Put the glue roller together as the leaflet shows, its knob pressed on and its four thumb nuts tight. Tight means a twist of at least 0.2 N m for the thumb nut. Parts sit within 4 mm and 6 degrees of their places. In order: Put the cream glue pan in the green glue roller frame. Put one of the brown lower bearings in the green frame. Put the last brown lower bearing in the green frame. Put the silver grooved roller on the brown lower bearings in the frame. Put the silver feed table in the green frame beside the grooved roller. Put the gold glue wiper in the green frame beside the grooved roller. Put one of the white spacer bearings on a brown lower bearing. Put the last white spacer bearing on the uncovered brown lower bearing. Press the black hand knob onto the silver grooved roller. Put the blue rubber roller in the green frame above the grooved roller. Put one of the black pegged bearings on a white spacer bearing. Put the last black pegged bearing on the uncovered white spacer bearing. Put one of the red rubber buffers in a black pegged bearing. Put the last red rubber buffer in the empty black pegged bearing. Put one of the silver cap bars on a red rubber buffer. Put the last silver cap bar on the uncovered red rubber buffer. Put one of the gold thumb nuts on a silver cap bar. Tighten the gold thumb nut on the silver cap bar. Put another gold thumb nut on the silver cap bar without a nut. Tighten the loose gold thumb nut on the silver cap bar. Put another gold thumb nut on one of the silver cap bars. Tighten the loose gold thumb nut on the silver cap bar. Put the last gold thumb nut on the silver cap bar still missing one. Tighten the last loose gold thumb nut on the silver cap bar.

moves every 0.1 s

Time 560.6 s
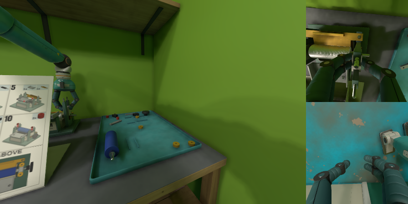C511 R521672134500600500458500591033t500474646i512524647m488524647e539541129 L380530382496600497589505545015t500516645i512484646m488484646e387449313 E546511

L500505500
hold
hold
Lt500479491i500519492m500519492
Lt500493498i500507498m500507498
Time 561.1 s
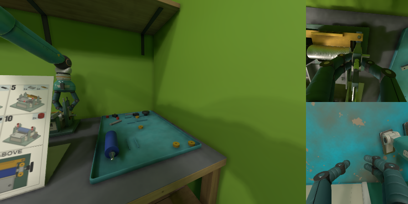C511 R521672135500600500458500591033t500474646i512524647m488524647e539541129 L380531382496600497589505544015t500516645i512484647m488484646e387449313 E546511

Lt500501500i500499500m500499500
Lt500502500i500498500m500498500
Lt500502500i500497500m500497500
Lt500503500i500496500m500496500
Lt500506500i500495500m500495500
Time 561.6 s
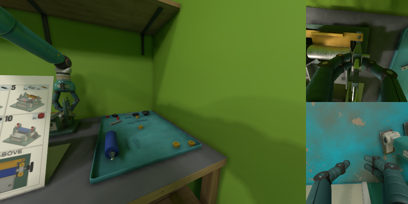C511 R521672134500600500458500591033t500474646i512524647m488524647e539541129 L380531382496600497589505545024t500521645i512480647m488480647e387449313 E546511

Lt500505500
Lt500503500
hold
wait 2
L500498500
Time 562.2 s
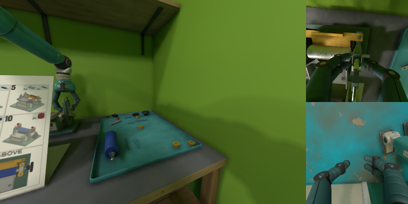C511 R521672135500600500458500591033t500474646i512524647m488524647e539541129 L380531382496600497589505544031t500524646i512477647m488477647e387449313 E546511

L501490500500499500500
L501481500
L501475499501499500500
L502472500501498500500
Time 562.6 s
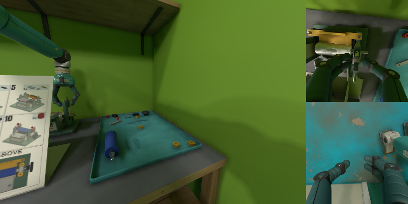C511 R521672135500600500458500591033t500474646i512524647m488524647e539541129 L380522382496600498589504546031t500524646i512477647m488476647e385448311 E546511

L504471502
L508470504500497499500
L516470507503491498500
L525471511505483497500e500500500
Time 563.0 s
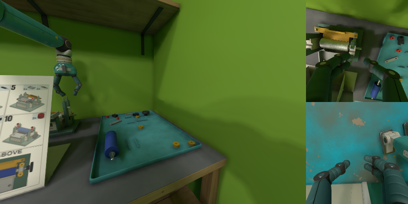C511 R521672134500600500458500591033t500474646i512524647m488524647e539541129 L386509384498600501583501555031t500524646i512477647m488476647e385446309 E546511

L536472517507475496500e503501505
L547473523508470494500
L553476525507470493500
L556480526506471492500
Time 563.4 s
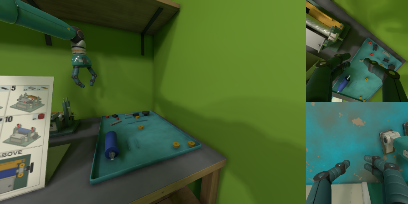C511 R521672134500600500458500591033t500474646i512524647m488524647e538541130 L406498394505599512552487584031t500524646i512477647m488476647e388446313 E546511

L556490526506471491500
L554502525507469489500
L551513523507465486500
L550519523507462484500
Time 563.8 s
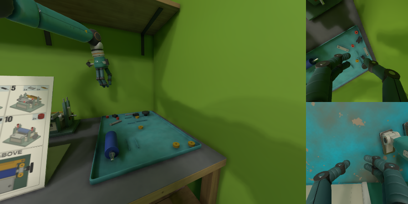C511 R521672135500600500458500591033t500474646i512524647m488524647e538541130 L430500406512596526503473596031t500525646i512477647m488476647e395446320 E546511

L550524523505464483500
L550528523504468483500
L550531524504470483500
L551532526503470482500
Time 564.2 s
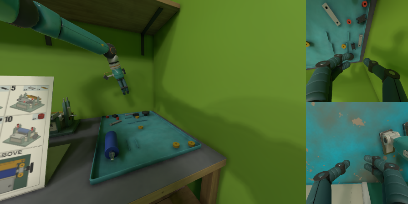C511 R521672134500600500458500591033t500474646i512524647m488524647e538541130 L449510415519590538457473586031t500525646i512477647m488476647e404448327 E546511

L551531527502471481500e535509520
L548529525502472480500
L541525521502472479500
L530526517501474480500
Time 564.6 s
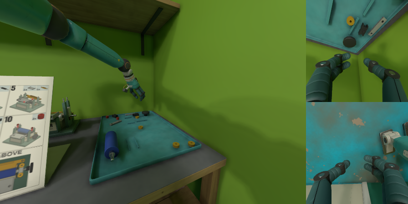C511 R521672134500600500458500591033t500474646i512524647m488524647e538541130 L472524427527582551416493555031t500525645i512477647m488476647e418453335 E546511

L524531514501484487500
L520538512501494495500
L514535508
L505525504
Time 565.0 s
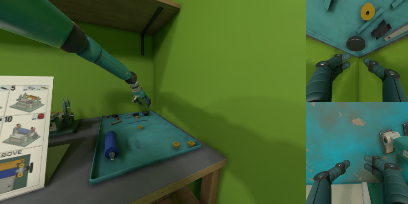C511 R521672134500600500458500591033t500474646i512524647m488524647e538541129 L479538431528579554411500546031t500525646i512477647m488476647e428461340 E546511

L500513501
hold
hold
Lt500504500i500496500m500496500
Lt500512500i500488500m500488500
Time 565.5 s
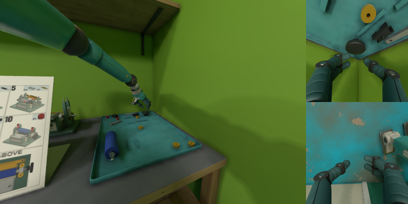C511 R521672134500600500458500591033t500474646i512524647m488524647e538541130 L479540431528579555411499546033t500525646i512476647m488476647e430463340 E546511

Lt500518500i500482500m500482500
hold
hold
hold
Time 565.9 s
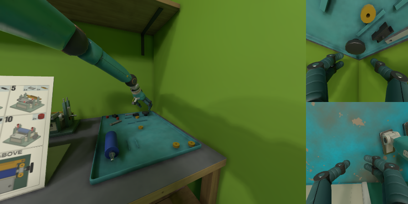C511 R521672134500600500458500591033t500474646i512524647m488524647e538541130 L479540431528579555411499546065t500542646i512460647m488460647e430463340 E546511

L500501500
L501505500500505500500
L503510499500510500500
L503515499500510500500
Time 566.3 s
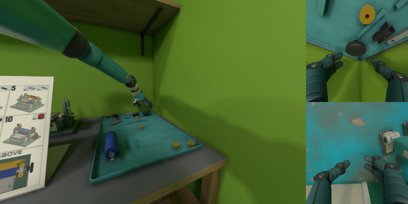C511 R521672134500600500458500591033t500474646i512524647m488524647e538541130 L480543431532579552415499552068t500543646i512458647m488458647e429466340 E546511

L502518500500508500500
L501517500500505500500
L500513500
L500508500
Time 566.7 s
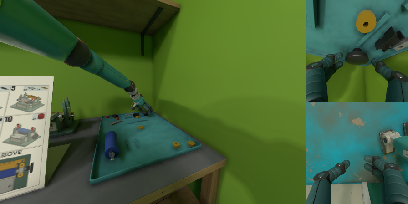C511 R521672134500600500458500591033t500474646i512524647m488524647e538541130 L480550431536579550419499559068t500543646i512458647m488458647e430473340 E546511

hold
hold
hold
Lt500495500i500505500m500505500
hold
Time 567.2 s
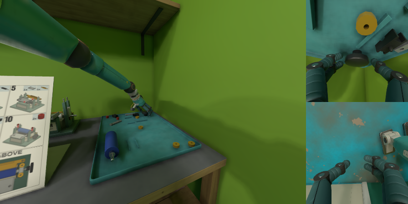C511 R521672134500600500458500591033t500474646i512524647m488524647e538541130 L480550431536579550419499559064t500541646i512460647m488460647e430473340 E546511

Lt500495500i500505500m500505500
Lt500495500i500505500m500505500
Lt500495500i500505500m500505500
Lt500495500i500505500m500505500
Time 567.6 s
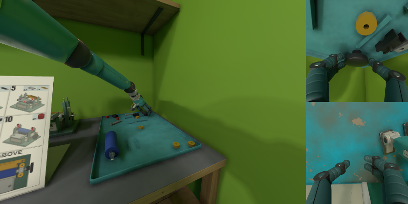C511 R521672134500600500458500591033t500474646i512524647m488524647e538541130 L480550431536579550419499559053t500535646i512466647m488466647e430473340 E546511

Lt500499500i500505500m500505500
Li500501500m500501500
Lt500487497i500509498m500508498
Lt500474493i500517496m500517496
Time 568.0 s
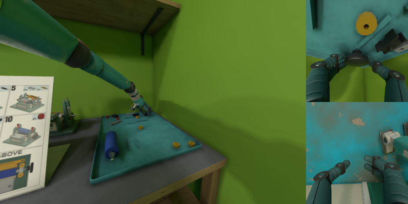C511 R521672134500600500458500591033t500474646i512524647m488524647e538541130 L480550431536579550419499559050t500535646i512467647m488468647e430473340 E546511

Lt500467488i500524493m500524493
Lm500525493
Lt500469488m500529491
Li500514496m500531491
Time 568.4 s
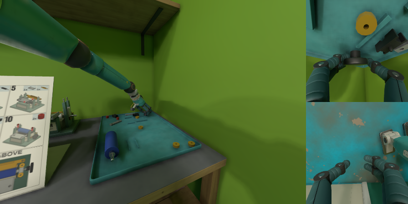C511 R521672134500600500458500591033t500474646i512524647m488524647e538541130 L480550431536579550419499559042t500530645i512476645m488467646e430473340 E546511

hold
hold
L500494500
L500483500
L499474499499500501500
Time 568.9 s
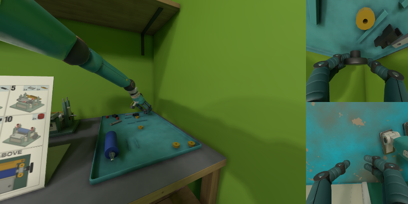C511 R521672134500600500458500591033t500474646i512524647m488524647e538541129 L480546431536579550419499559042t500530645i512476645m488467646e429471340 E546511

L496469498
L487470494497501505500
L475473489495502511500
L464482483492503516500
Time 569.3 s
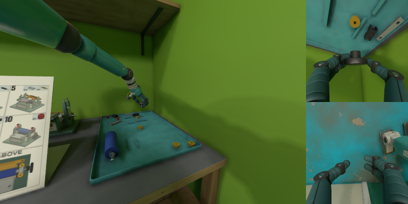C511 R521672134500600500458500591033t500474646i512524647m488524647e538541130 L474535428529584546420495560042t500530645i512476645m488467646e424462339 E546511

L453493478490504519500
L446501475489504520500
L445504475490504519500
L446505475488505521500i500513497
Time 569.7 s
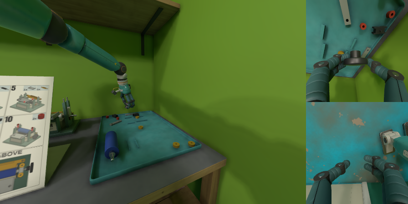C511 R521672134500600500458500591033t500474646i512524647m488524647e538541130 L449534416503596530429481567042t500530645i512477645m488467646e417456335 E546511

L447506475484506526500e504496501
L449507475482506527500
L451508475483506525500
L448508473483505523500
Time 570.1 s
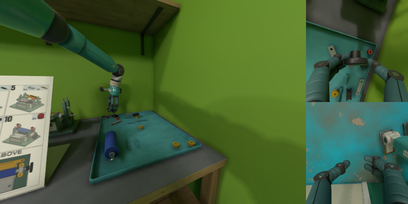C511 R521672134500600500458500591033t500474646i512524647m488524647e538541129 L426537404468595507444476579042t500530645i512477645m488467646e418455336 E546511

L446508471483505521500
L447508473484505520500
L453507478486504518500
L463506484488502514500
